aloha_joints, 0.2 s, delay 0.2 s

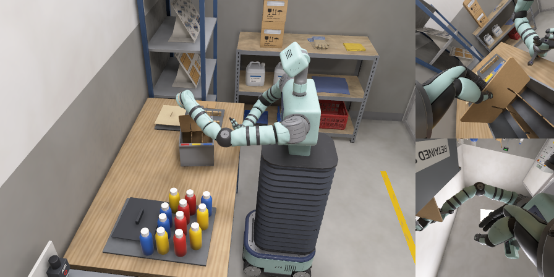R joints 25 43 -67 104 -125 -82 84, 345 -78 202, 52 6 85, -39 90 17, 16, tips 13 25 104, 17 53 105, 4 54 105. L joints 80 24 -39 61 124 -101 -9, 542 -14 253, -6 -6 -100, -2 100 -6, 0, tips 12 -35 104, 16 -45 105, 4 -44 106. Torso joints 303. Base. Camera 246 1574 1307, 11 -79 -60, -99 -13 -1
[1.394, 0.417, -0.677, 1.072, 2.166, -1.754, -0.159, 0.00, 0.012, -0.035, 0.104, 0.016, -0.045, 0.105, 0.004, -0.044, 0.106, 0.444, 0.753, -1.170, 1.819, -2.179, -1.423, 1.468, 0.19, 0.013, 0.025, 0.104, 0.017, 0.053, 0.105, 0.004, 0.054, 0.105, 0.303, 0.000, 0.000, 0.000]

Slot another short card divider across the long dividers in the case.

[1.332, 0.425, -0.682, 1.157, 2.086, -1.693, -0.177, 0.00, 0.012, -0.051, 0.097, 0.017, -0.035, 0.101, 0.004, -0.038, 0.103, 0.444, 0.752, -1.171, 1.816, -2.177, -1.422, 1.470, 0.20, 0.013, 0.026, 0.104, 0.017, 0.053, 0.105, 0.004, 0.054, 0.105, 0.302, 0.000, 0.000, 0.000]
